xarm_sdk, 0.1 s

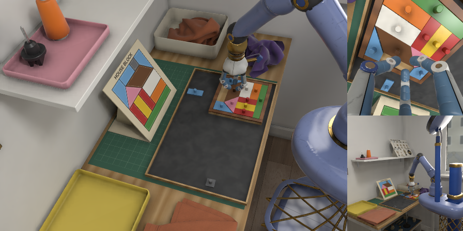R 509 -87 81, 0 0 -100, -21 98 0, 21, tips 0 -18 147, 16 9 147, -16 9 147. Base. Camera 134 822 1092, 38 -51 -77, -85 -52 -8
arm.set_servo_cartesian([508.6, -86.8, 80.6, 180.0, 0.0, -167.6])
arm.set_gripper_position(123)
arm.move_thumb(0.0, -18.0, 146.6)
arm.move_index(15.7, 9.4, 146.6)
arm.move_middle(-16.0, 9.4, 146.5)
base.move(0.0, 0.0, 0.0)

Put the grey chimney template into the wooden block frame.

arm.set_servo_cartesian([501.9, -59.9, 82.4, 180.0, 0.0, -171.6])
arm.set_gripper_position(126)
arm.move_thumb(0.0, -17.8, 146.5)
arm.move_index(15.5, 9.6, 146.7)
arm.move_middle(-16.8, 9.7, 146.6)
base.move(0.0, 0.2, 0.0)
